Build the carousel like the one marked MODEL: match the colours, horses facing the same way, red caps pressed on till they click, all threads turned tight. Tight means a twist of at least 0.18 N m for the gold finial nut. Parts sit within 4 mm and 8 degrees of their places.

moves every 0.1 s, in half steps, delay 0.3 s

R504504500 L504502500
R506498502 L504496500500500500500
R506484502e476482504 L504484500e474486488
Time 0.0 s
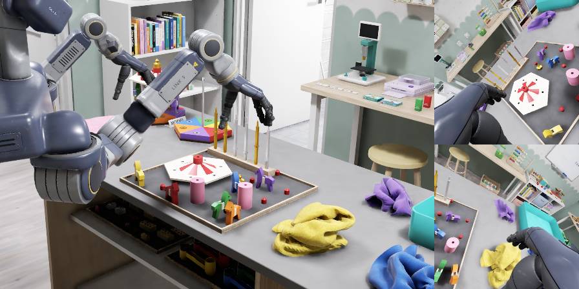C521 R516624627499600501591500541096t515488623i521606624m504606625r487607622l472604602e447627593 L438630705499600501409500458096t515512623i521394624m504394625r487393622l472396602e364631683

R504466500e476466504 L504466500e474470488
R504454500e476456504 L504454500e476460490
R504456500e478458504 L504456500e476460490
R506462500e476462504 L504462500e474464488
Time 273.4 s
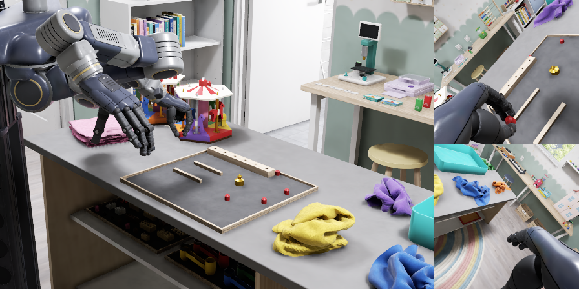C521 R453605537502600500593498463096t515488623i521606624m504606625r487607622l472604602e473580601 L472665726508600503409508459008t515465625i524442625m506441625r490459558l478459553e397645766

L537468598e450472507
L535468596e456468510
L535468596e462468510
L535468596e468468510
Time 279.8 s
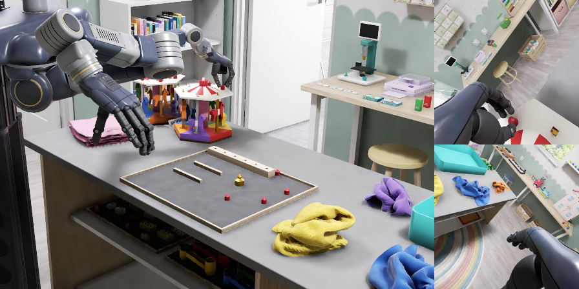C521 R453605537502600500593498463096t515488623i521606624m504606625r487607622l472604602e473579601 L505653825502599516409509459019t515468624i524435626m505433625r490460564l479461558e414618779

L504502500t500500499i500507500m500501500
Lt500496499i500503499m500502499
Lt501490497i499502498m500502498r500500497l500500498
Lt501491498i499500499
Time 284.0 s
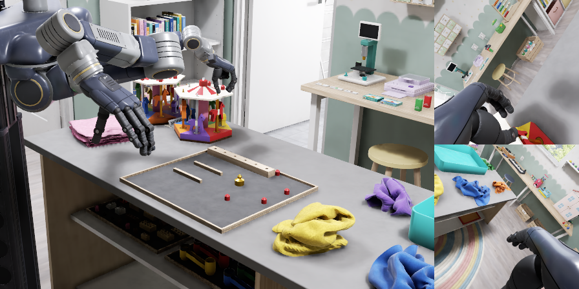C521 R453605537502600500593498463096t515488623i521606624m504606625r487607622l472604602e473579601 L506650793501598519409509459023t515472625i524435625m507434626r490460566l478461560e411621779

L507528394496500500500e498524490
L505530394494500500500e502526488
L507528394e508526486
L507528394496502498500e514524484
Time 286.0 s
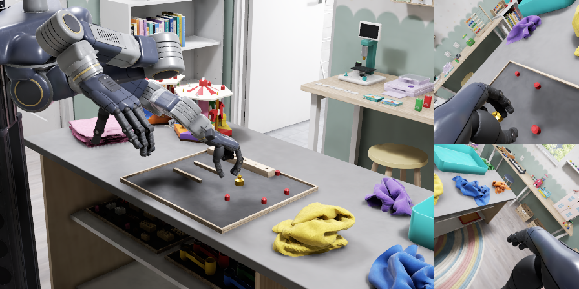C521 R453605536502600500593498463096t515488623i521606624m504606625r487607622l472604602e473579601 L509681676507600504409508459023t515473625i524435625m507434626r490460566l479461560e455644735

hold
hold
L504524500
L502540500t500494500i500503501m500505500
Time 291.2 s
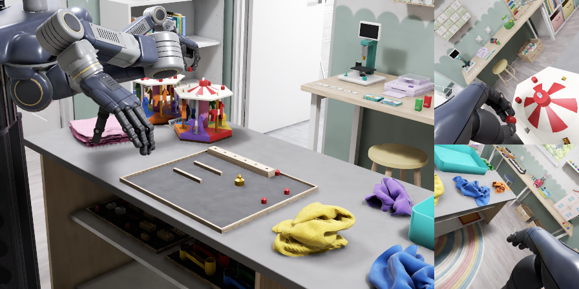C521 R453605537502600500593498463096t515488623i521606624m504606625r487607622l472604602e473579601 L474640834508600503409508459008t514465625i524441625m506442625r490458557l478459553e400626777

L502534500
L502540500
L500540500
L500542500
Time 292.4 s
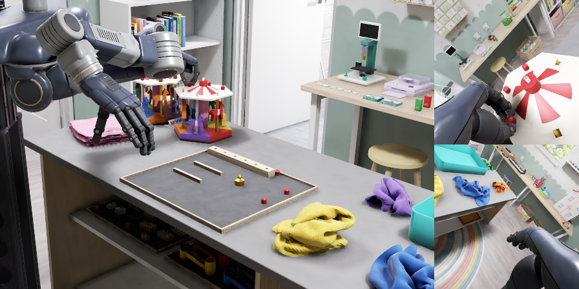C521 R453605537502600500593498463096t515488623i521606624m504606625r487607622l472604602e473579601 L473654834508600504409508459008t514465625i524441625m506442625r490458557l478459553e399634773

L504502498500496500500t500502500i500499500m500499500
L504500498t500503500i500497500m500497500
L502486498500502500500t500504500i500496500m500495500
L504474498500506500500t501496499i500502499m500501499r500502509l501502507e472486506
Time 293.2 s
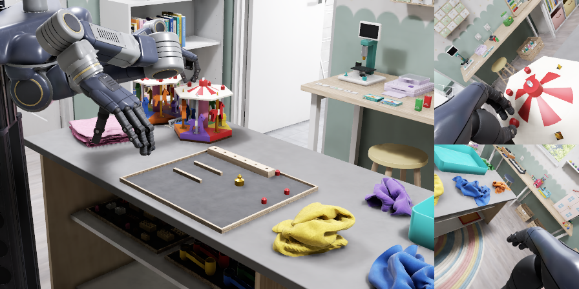C521 R453605537502600500593498463096t515488623i521606624m504606625r487607622l472604602e473579601 L473650834508600504409509459012t514466625i524439625m506440625r490460562l479461556e399633774

Lt500499500i500501500m500501500r500500501l501500500
Lt501495498i500503499m500503499r500500499l500500499
L502504500t500500501i500501501m500501501r500500501l500500501
L502514498t500498501i500503501m500504501
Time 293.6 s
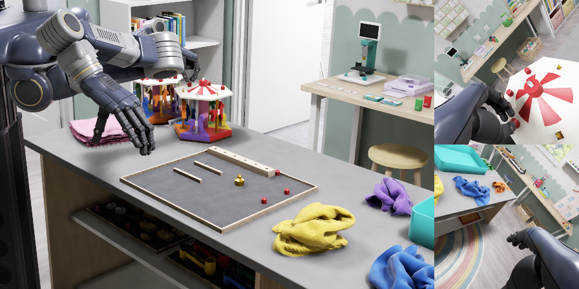C521 R453605537502600500593498463096t515488623i521606624m504606625r487607622l472604602e473579601 L473651834508600504409509459003t515460624i523442625m506442624r490459565l479461559e399632774

L500528498
L500544498t500502500i500504500m500499500
L498564496t500494498i499504498m500503498r500500499l500500499
L500566498r500500498
Ll501500498
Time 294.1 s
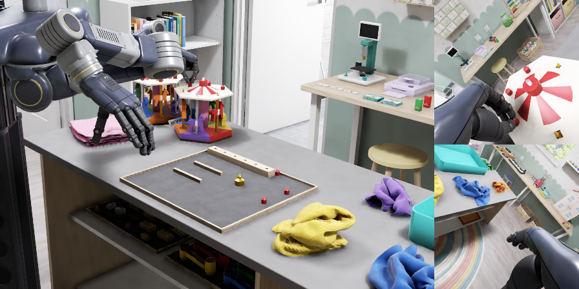C521 R453605537502600500593498463096t515488623i521606624m504606625r487607622l472604602e473579601 L473652834509600504409510459000t515458625i524444626m506445626r490459566l478461560e398633774

hold
hold
hold
hold
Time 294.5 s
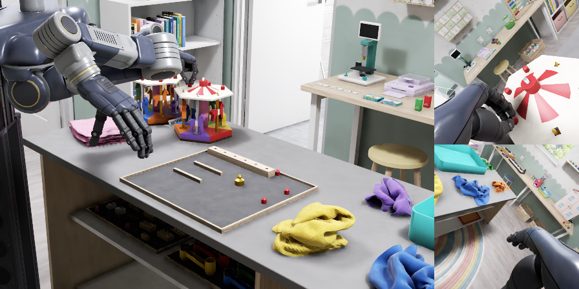C521 R452606535502600500593498463096t515488623i521606624m504606625r487607622l472604602e473580601 L472653833511599507410513459000t515457624i524442626m506444625r490459565l478461558e398636772

L504532502t501497499i499504499m500503499
L506508502t500499500i500502500m500501500
L508502504t500501500i500499500m500499500
L506500500500500502500t500502500i500498500m500497500
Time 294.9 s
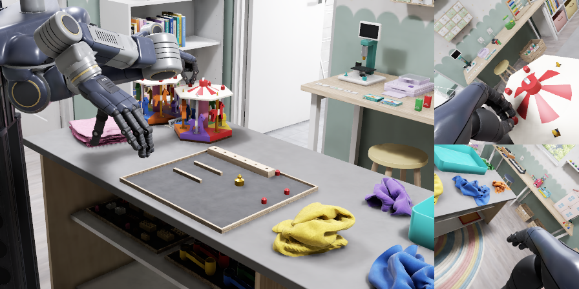C521 R453606536502600500593498463096t515488623i521606624m504606625r487607622l472604602e474580602 L473653834511599507410513459000t515457623i524442626m506443625r490460564l479461558e398636773

L502500494510500506500t500504500i500496500m500496500
L502504494520498510500t500505500i500495500m500495500e462510490
L506514496524498510500t500514500i500490499m500491499r500500501l500500501
L506520496522498510500t500502501i499504500m500506500r500500502l500500502
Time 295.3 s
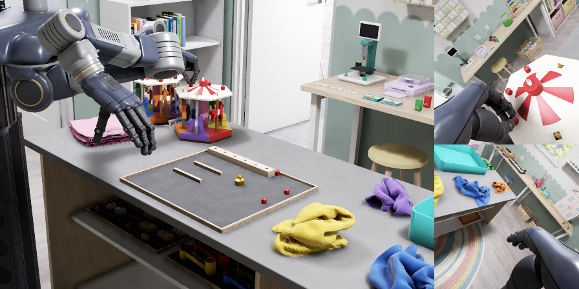C521 R453605537501600499593498463096t515488623i521606624m504606625r487607622l472604602e473580601 L473652834508600504409509459001t515458624i525441626m506443626r490460564l479461558e399634774

L504514498514498506500t500497501i499506500m500505500
Lt500496501i499506500m500505500
Lt500498500i500504499m500502499
Lt501494497i499504498m500504498r500500499l500500499
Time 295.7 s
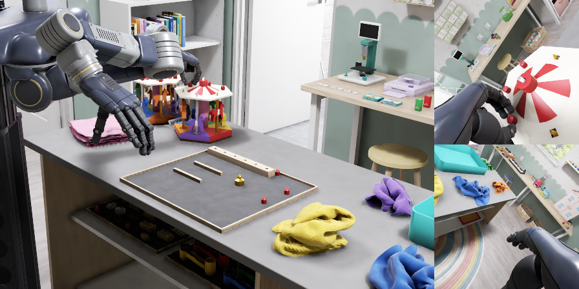C521 R453605537502600500593498463096t515488623i521606624m504606625r487607622l472604602e473579601 L473654834500598520409509459017t515467624i524434626m506436625r490460565l479461559e397636772

Lt501491497i499506498m500505498r500500497l500500497
hold
L504500498r500500497
L504494498r500500497l501499498
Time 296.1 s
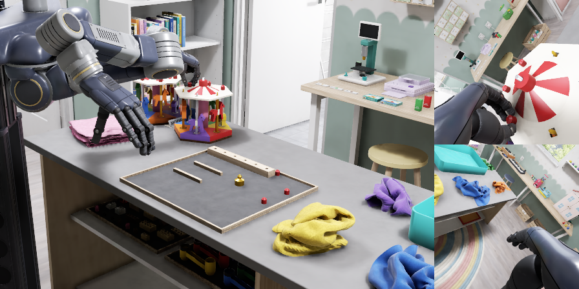C521 R453605537502600500593498463096t515488623i521606624m504606625r487607622l472604602e473579601 L473654834500597523409509459009t514465625i524440626m506442626r490460566l479461559e397637772

L504488500l501499498
L502486500r500500497l501499498
L502486498r500500497l500500498
L504490498
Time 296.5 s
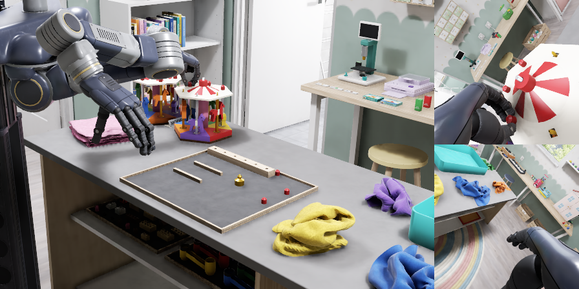C521 R453605537502600500593498463096t515488623i521606624m504606625r487607622l472604602e473579601 L473654834500597522409509459008t515464625i524440626m506442625r490460562l479461556e397637772

Lr499499498l500499498
hold
hold
L502512500
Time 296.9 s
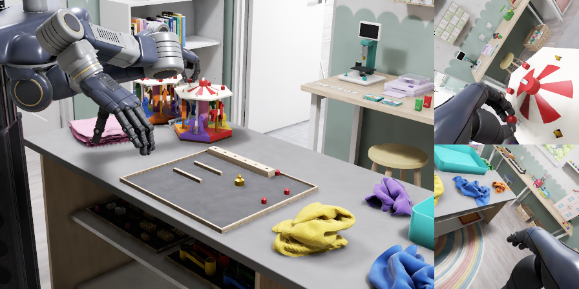C521 R453605537502600500593498463096t515488623i521606624m504606625r487607622l472604602e473579601 L473651834500597523409509459008t515464625i524440626m506442625r491460559l479460554e397635773

L502520500
L502520500
L504514500
hold
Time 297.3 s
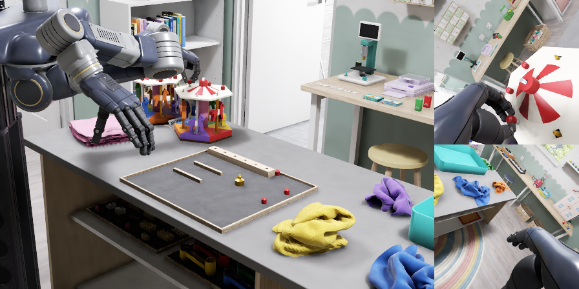C521 R453605537502600500593498463096t515488623i521606624m504606625r487607622l472604602e473579601 L473652834500597522409509459008t514464625i524440626m506442625r490459558l479459552e397636772

hold
L502502498
hold
Lt501494498i499503499m500503499r500499499
Lt500498500i500501500m500501500r500499500
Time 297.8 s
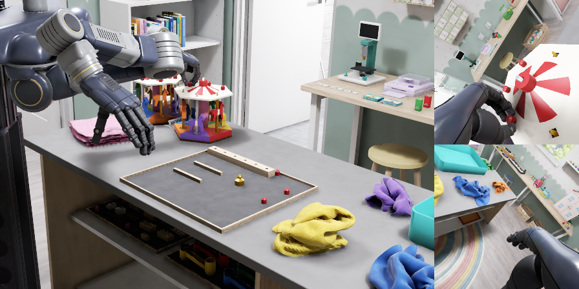C521 R453605537502600500593498463096t515488623i521606624m504606625r487607622l472604602e473579601 L473654834500597522409509459008t515464625i524440626m506442625r490459558l479459552e397637772

L504500500t500501500i500499500m500499500r500501500
Lt500502500i500498500m500498500r500501500
Lt500503500i500497500m500496500
Li500497500
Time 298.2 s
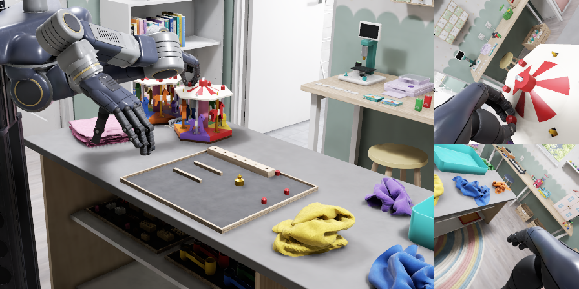C521 R453605537502600500593498463096t515488623i521606624m504606625r487607622l472604602e473579601 L473654834500597522409509459009t515465625i524440626m506442626r490458558l479459552e397637771

Lt500503500r500500501l500500501
Lt500501500i500501500r500500504l500501504
L502500500t501502500i500500499m500498500r500501504l500501503
L504482496t501503500i500498500m500496500r500502503l500500503
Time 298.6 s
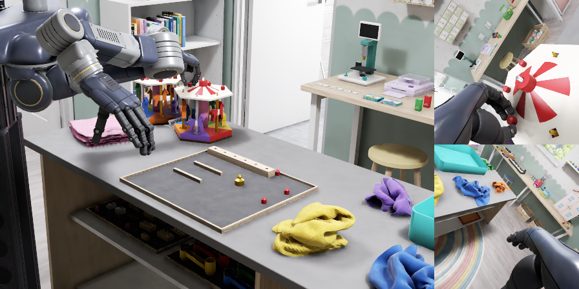C521 R453605537502600500593498463096t515488623i521606624m504606625r487607622l472604602e473579601 L473654834500597522409509459015t514468625i524437626m506439626r490459558l479459552e397637772

L508458488r500501503l500500502e476482508
L520442470500498500500e480476512
L531438450498498500500r500500502l500500502
L541452428496496500500r500500502
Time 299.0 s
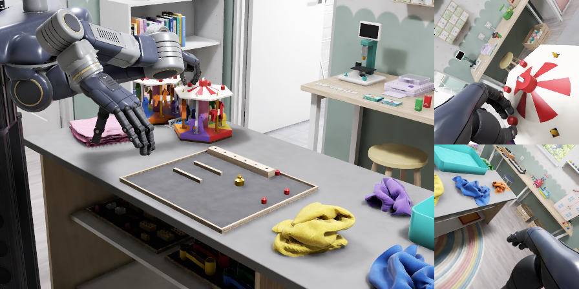C521 R453605537502600500593498463096t515488623i521606624m504606625r487607622l472604602e473579601 L473652834500597522409509459018t515470625i524436625m506436626r490460562l478460556e397636772

L549472417496496500500
L553500411496496500500r500499502l501501502e496512494
L553522409496496498500e496522488
L553530409496496498500l501501501e500528484
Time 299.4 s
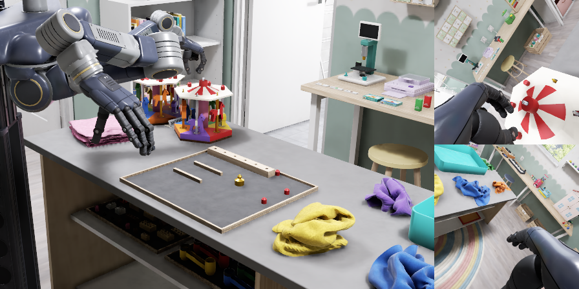C521 R453605537502600500593498463096t515488623i521606624m504606625r487607622l472604602e473580601 L479639823500598521410509457022t515472625i524434626m506434626r490461564l478460558e400631775

L551530409496496500500e506526484
L553532409496496500500e510526484
L553532411496496498500e512524484
L553532411496496498500e516522484
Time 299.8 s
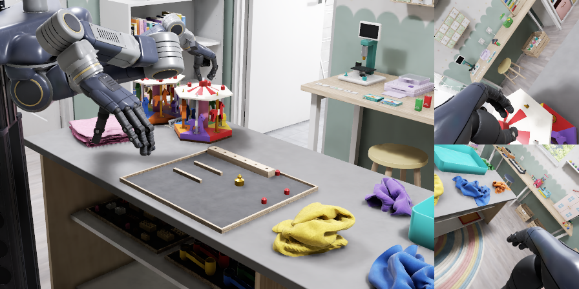C521 R453605537502600500593498463096t515488623i521606624m504606625r487607622l472604602e473579601 L490642803500598519412509454022t515472625i524434626m506434626r490460566l479461560e406634773

L553532409496496498500e520520482
L553532409496496498500e524518482
L553532411496496498500e528516480
L553532411496494498500e530514478
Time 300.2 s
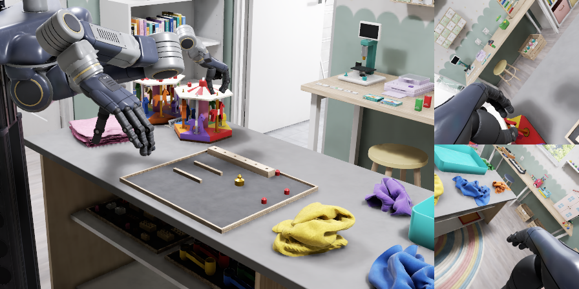C521 R453605537502600500593498463096t515488623i521606624m504606625r487607622l472604602e473579601 L501648782501599517413509451022t515472625i524434626m506434626r490460566l479461560e415639770

L553530409496496498500e534512476
L553532409496496500500e534510476
L553534411496496500500e536508472
L553532411496496498500e536508468
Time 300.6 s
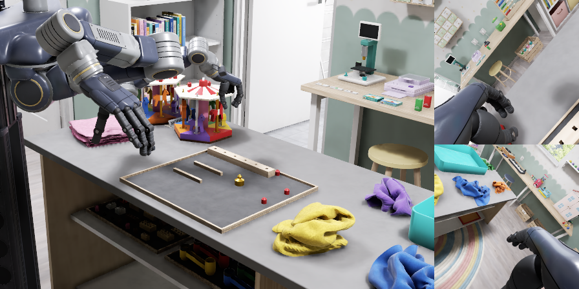C521 R453605537502600500593498463096t515488623i521606624m504606625r487607622l472604602e473579601 L512655762502599514415509447022t515472625i524434626m506434626r490460566l479461560e427641764

L553532409498496498500e538506466
L553532409498496498500e538504464
L555532409496496498500e538502460
L555532409496496496500e538500456
